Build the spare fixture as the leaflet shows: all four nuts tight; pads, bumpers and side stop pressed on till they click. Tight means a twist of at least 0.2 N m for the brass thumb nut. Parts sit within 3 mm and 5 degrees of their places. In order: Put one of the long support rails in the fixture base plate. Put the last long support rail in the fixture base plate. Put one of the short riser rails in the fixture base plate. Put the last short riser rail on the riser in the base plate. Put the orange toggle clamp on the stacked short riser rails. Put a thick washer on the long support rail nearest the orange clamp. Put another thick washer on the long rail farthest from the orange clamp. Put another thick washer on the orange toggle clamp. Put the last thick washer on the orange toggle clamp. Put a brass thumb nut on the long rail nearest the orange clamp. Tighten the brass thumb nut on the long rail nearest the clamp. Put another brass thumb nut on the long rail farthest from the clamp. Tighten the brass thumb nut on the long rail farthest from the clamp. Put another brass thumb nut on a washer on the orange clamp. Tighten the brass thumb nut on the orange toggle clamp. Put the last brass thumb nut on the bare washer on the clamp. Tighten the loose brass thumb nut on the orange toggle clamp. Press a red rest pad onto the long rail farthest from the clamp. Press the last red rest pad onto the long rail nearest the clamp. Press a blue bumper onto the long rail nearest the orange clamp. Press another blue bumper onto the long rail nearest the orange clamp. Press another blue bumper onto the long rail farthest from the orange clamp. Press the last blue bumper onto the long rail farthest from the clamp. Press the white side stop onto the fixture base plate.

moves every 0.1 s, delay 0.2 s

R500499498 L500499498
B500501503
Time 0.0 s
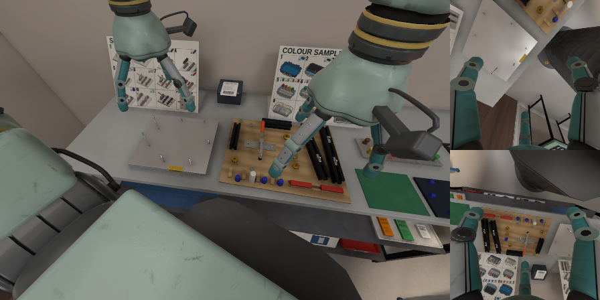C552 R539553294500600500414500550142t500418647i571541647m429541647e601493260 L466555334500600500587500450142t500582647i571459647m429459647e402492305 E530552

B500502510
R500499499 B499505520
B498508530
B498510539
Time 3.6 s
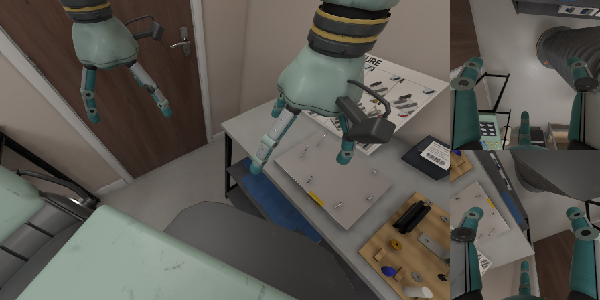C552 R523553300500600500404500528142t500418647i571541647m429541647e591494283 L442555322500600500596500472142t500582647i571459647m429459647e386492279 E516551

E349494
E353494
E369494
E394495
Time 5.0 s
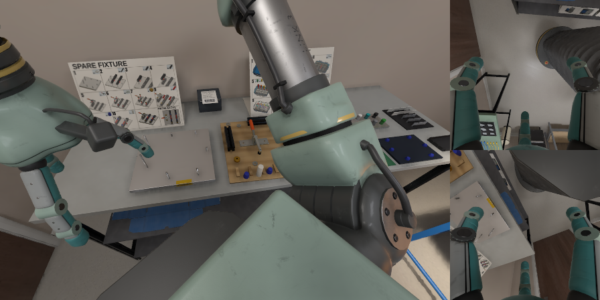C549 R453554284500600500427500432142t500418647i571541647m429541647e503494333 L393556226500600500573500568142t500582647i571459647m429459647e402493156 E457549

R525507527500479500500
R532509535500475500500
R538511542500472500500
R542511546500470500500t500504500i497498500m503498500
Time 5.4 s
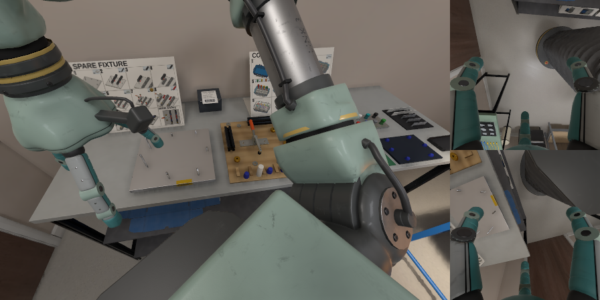C549 R459556291500600500440500420142t500418647i571541647m429541647e509496338 L393556226500600500573500568142t500582647i571459647m429459647e402493156 E457549

R544512547500470500500t500512500i490494500m510494500
R545513546501470500500i490494500m510494500
R546514546501471500500t500509499i491495499m509495499
R546514546501471500500t500506500i491495500m509495500
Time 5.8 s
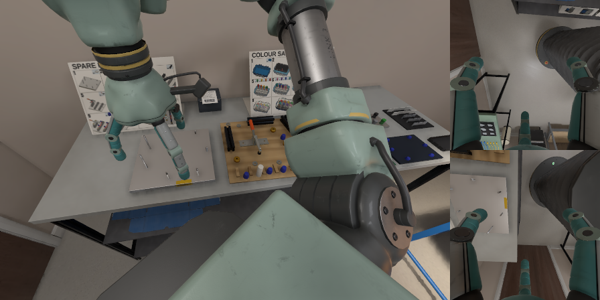C549 R475562309500600500479500402127t500429647i562535647m438535647e533505349 L393556226500600500573500568142t500582647i571459647m429459647e401493156 E457549

R546513545500471500500t500505500i490495500m510495500
R547513544500471500500t500506500i490494500m510494500
R547513543501471500500t500507500i490494500m510494500e561523495
R548514543501471499500t500508500i490494500m510494500
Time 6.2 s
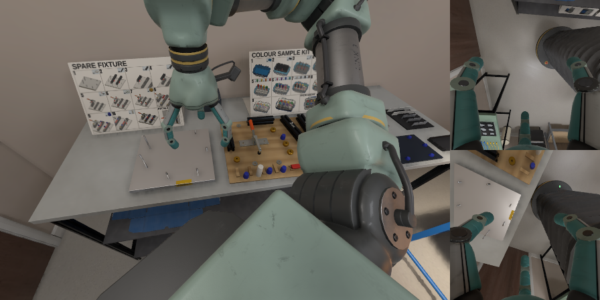C549 R490566324500600499511499401107t500435647i552530647m448530647e551512352 L393556226500600500573500568142t500582647i571459647m429459647e401493156 E457549

R549513542501471499500t500508500i496498500m504498500
R550513541501471499500t500508500i496498500m504498500
R551513540501471500500t500508500
R551513539501471500500t500501500i494496499m506496499
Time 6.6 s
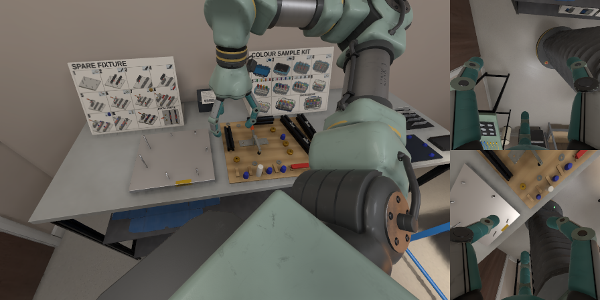C549 R507572340500600499545499411087t500445647i543525647m457525647e574521350 L393556226500600500573500568142t500582647i571459647m429459647e401493156 E457549

R552514539501471500500t500512499i481489496m519489496
R552514538501471499500t500503500i497498500m503498500
R553515537501471499500i506504501m494504501
R554514536501471499500
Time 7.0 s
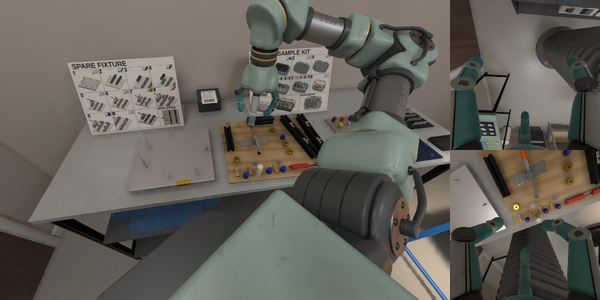C549 R526577355499600499574500433062t500455646i531518645m469518645e591534343 L393556226500600500573500568142t500582647i571459647m429459647e401493156 E457549

R554515534501470499500
R555515533501470499500i502501500m498501500
R555515533501469500500e517522484
R556515532501469500500e516512484
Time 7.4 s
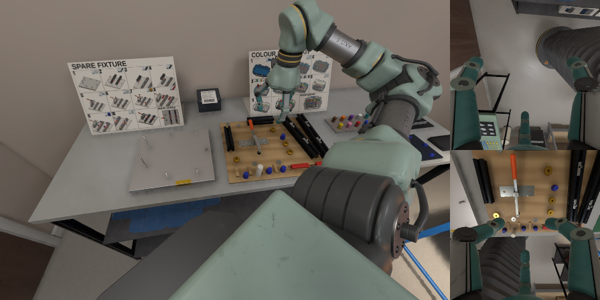C549 R545584368499600499594500465077t500453647i540523647m460523647e602549337 L393556226500600500573500568142t500582647i571459647m429459647e401493156 E457549

R553515530501470499500e514503485
R548515527502471499500e511499488
R539515522502472499500e508498491
R531514517501475499500
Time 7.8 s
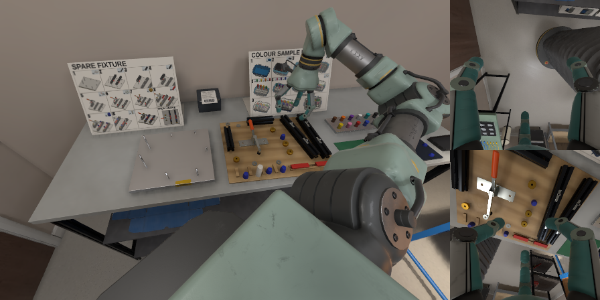C549 R567591381499600499600501507078t500453647i540523647m460523647e608555329 L393556226500600500573500568142t500582647i571459647m429459647e400493156 E457549

R519509510501483499500
hold
hold
hold
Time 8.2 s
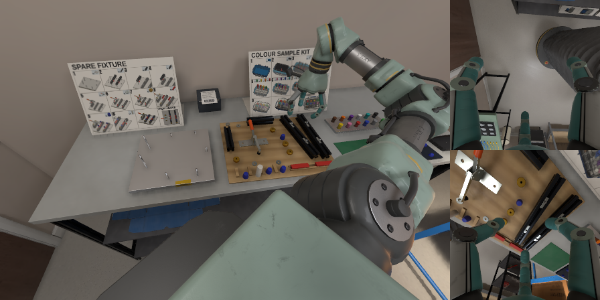C549 R575596385500600499596501530078t500453647i540523647m460523647e610555328 L393556226500600500573500568142t500582647i571459647m429459647e400493156 E457549

hold
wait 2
R499497498
hold
hold
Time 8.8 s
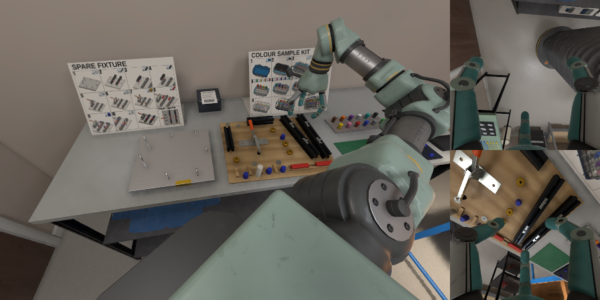C549 R575596386500600500595500530078t500453647i540523647m460523647e610555327 L393556226500600500573500568142t500582647i571459647m429459647e401493156 E457549

hold
R503504499
R507512501t500504500i497498500m503498500
R511522502t500507499i492495499m508495499
R512528502t500503500i497498500m503498500
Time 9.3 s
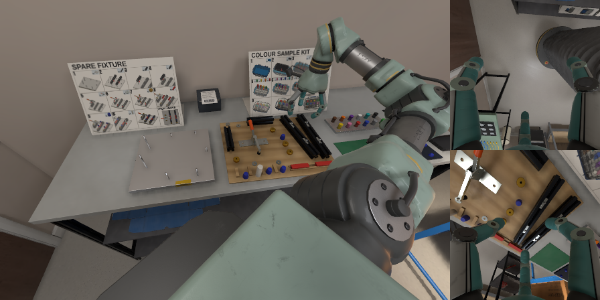C549 R575596386500600500595500530078t500453647i540523647m460523647e610555327 L393556226500600500573500568142t500582647i571459647m429459647e401493156 E457549

R513532503t500508499i490494498m510494498
R513532503t500499500i502501500m498501500
R511529502
R509525501i505503501m495503501e501507498
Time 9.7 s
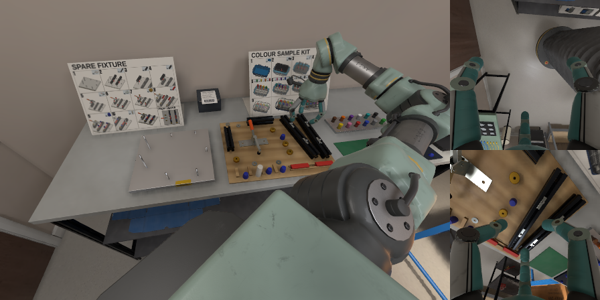C549 R580607387500600500595500530060t500461646i532519646m468519646e612557325 L393556226500600500573500568142t500582647i571459647m429459647e400493156 E457549

R506518501e501507497
R504513500
R502506500
hold
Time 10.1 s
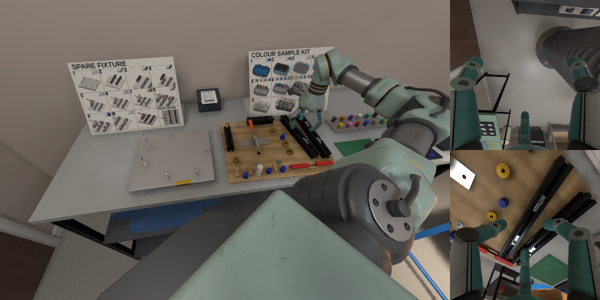C549 R583616388500600500595500530069t500457646i537521646m463521646e612559324 L393556226500600500573500568142t500582647i571459647m429459647e401493156 E457549

hold
hold
R500504498501500500500
R500511497
R501518497
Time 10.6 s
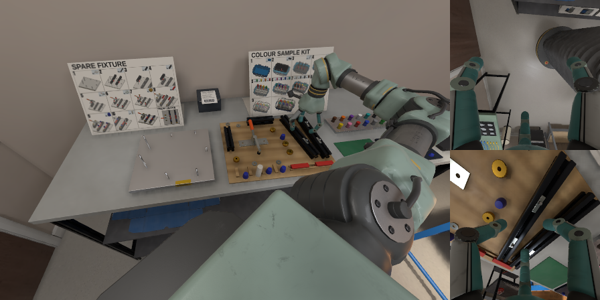C549 R583618388500600500595500530069t500457646i537521647m463521647e612560324 L393556226500600500573500568142t500582647i571459647m429459647e401493156 E457549

R501521498
R501519498
R500515498
R500509499
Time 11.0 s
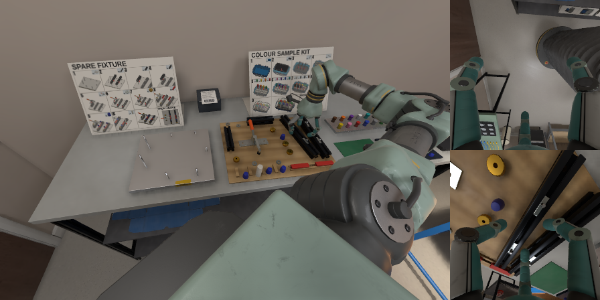C549 R584625388500600500595500530069t500457646i537521647m463521647e612561324 L393556226500600500573500568142t500582647i571459647m429459647e401493156 E457549

R500505499
hold
hold
R500499499
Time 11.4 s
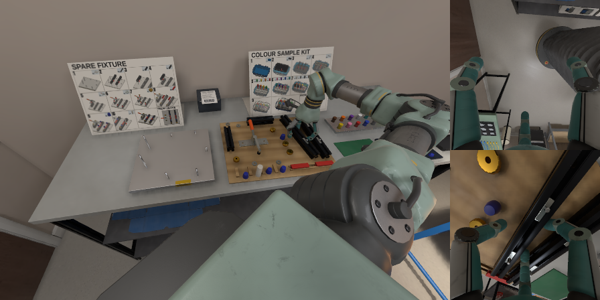C549 R584629388500600500595500530069t500457646i537521647m463521647e612561324 L393556226500600500573500568142t500582647i571459647m429459647e401493156 E457549

Rt500504500i496498500m504498500
hold
Rt500505500i496498500m504498500
Rt500504500i496497500m504497500
Rt500504500i496497500m504497500
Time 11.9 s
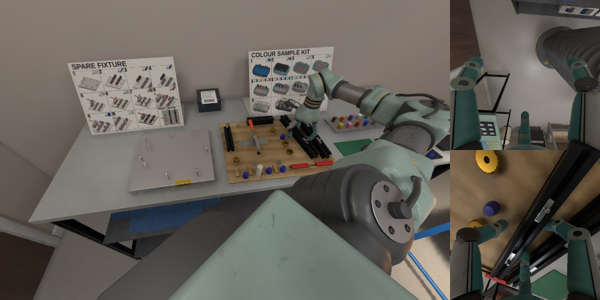C549 R584629388500600500595500530064t500460646i535520647m465520647e612561324 L393556226500600500573500568142t500582647i571459647m429459647e401493156 E457549

Rt500504500i496497500m499500500
Rt500504500i496497500m498501500
Rt500504500i496497500
Rt500504500i495497500
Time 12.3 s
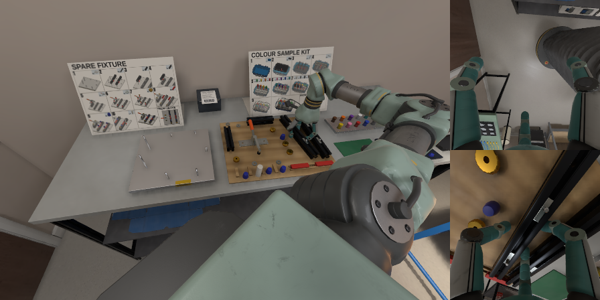C549 R584629388500600500595500530055t500466646i530518647m468519647e612561324 L393556226500600500573500568142t500582647i571459647m429459647e400493156 E457549

Rt500504500i500499500
Rt500504501i501500500
Rt500504501
Rt500505500
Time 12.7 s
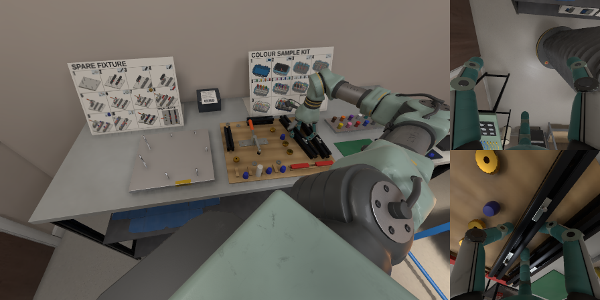C549 R584629388500600500595500530051t500470646i527516647m467519647e612561324 L393556226500600500573500568142t500582647i571459647m429459647e401493156 E457549

Rt500503498i494496498m505497499
Rt500508496i487492495m512493496
Rt500513494i481488492m518490494
Rt500514494i485489493
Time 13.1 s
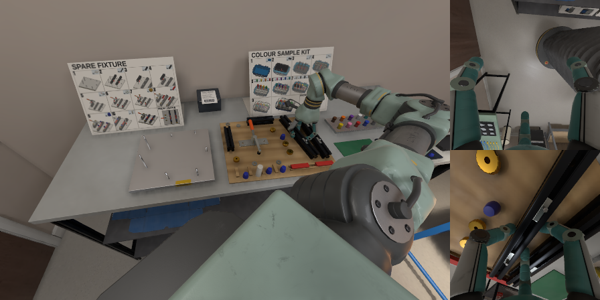C549 R584629388500600500595500530043t500474646i524516646m471517645e612561324 L393556226500600500573500568142t500582647i571459647m429459647e401493156 E457549

Rt500516494i490488495m508492497
Rt500517494i495488497m503492499
Rt500516494i496487497m501491499
Rt500515494i497486496
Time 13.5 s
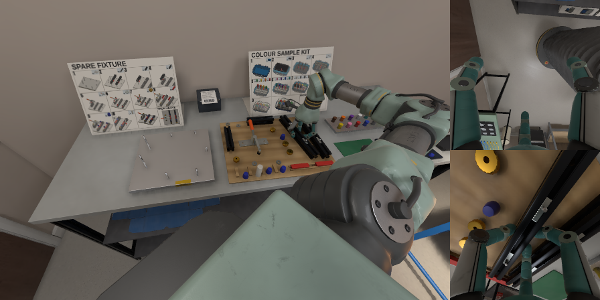C549 R584629388500600500595500530032t500474646i516515644m480515643e612561324 L393556226500600500573500568142t500582647i571459647m429459647e401493156 E457549

Ri497485496m501490498
R500497498
R499494498e500504499
R499490498i498485496m500490498
R499485499
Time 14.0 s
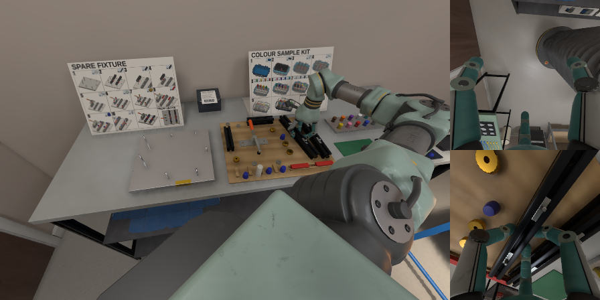C549 R584629388500600500595500530033t500473647i517513644m480514644e612561324 L393556226500600500573500568142t500582647i571459647m429459647e400493156 E457549

R500481499t500517493i499485497m499490499
R500478499
R500479499
R500482499i500486497m498490498
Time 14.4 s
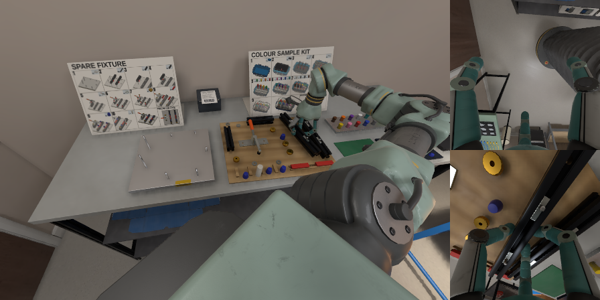C549 R584623388500600501595500530033t500472647i517512644m480513644e612561323 L393555226500600500573500568142t500582647i571459647m429459647e401493156 E457549

R500488498
hold
hold
hold
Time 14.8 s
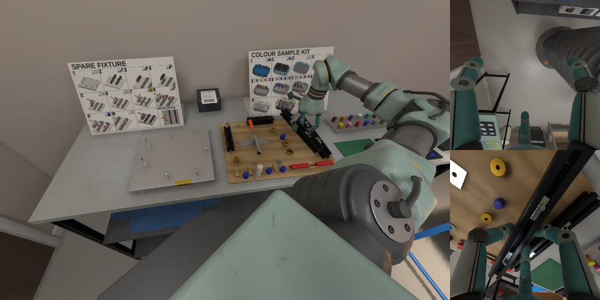C549 R584619388500600500595500530033t500472647i517512645m480513644e612560323 L393556226500600500573500568142t500582647i571459647m429459647e401493156 E457549

R493491497500501500500
R484485495
R470482492500502500500
R459483490i500487497m497490499
R448484488500502500500
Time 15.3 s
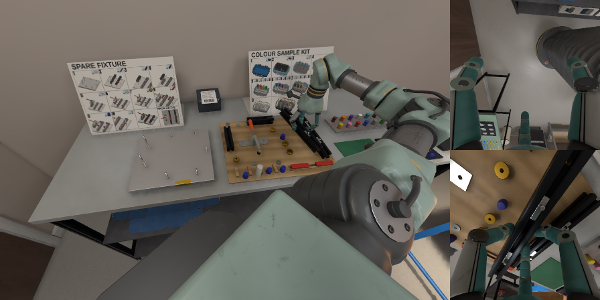C549 R581617387500600500596500529033t500472647i517512645m480513644e612559324 L393555226500600500573500568142t500582647i571459647m429459647e400493156 E457549

R442486487
R439488485500502501500
R438490484500502501500
R438491484500502501500
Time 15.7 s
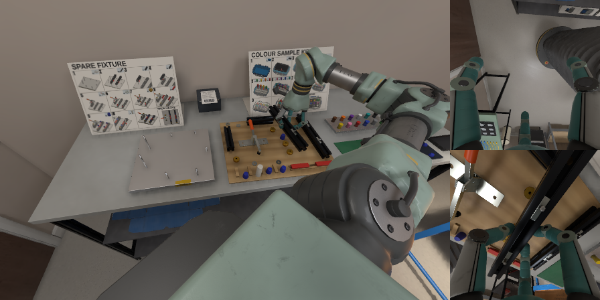C549 R564612384500600501596500527033t500472647i517512645m479512644e608556329 L393556226500600500573500568142t500582647i571459647m429459647e401493156 E457549

R437491484500502501500
R438492485e465476529 Le499500501
R437493485500502501500
R438493486500502501500t500519492
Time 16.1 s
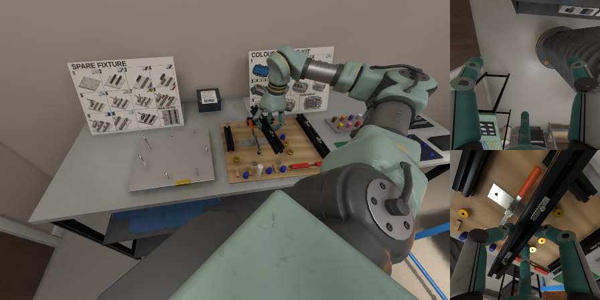C549 R541610379500600501597500525033t500472647i517512645m479512644e599550339 L393556226500600500573500568142t500582647i571459647m429459647e401493156 E457549

R437495485499502501500
R437495485499502502500
R436496485500502502500
R437496485500502501500
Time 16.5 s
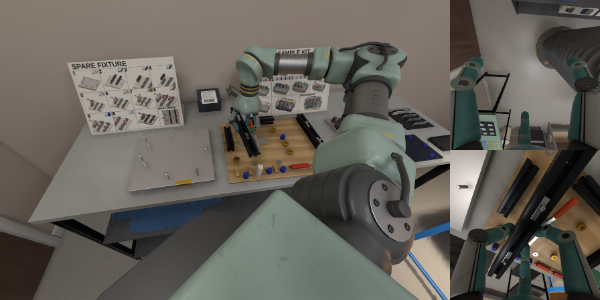C549 R518608374500600500597500523033t500472647i517512645m479512644e584541349 L393556226500600500573500568142t500582647i571459647m429459647e401493156 E457549

R437496485500502501500
R436497485e439492515
R437498485500502501500e438493511
R437499485500502501500e438497508
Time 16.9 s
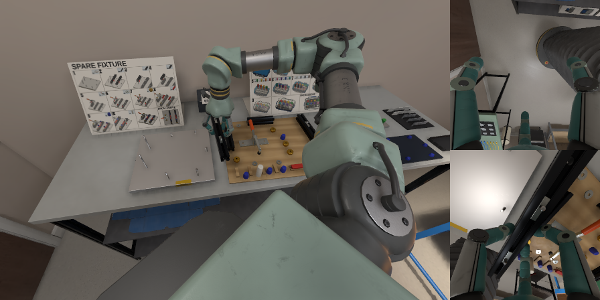C549 R492607368499600500598501520033t500472647i517512645m479512644e559536358 L393556226500600500573500568142t500582647i571459647m429459647e401493156 E457549

R439501485500502501500e439500504
R442501486500502502500e442502501
R447503488
R455505489500502501500
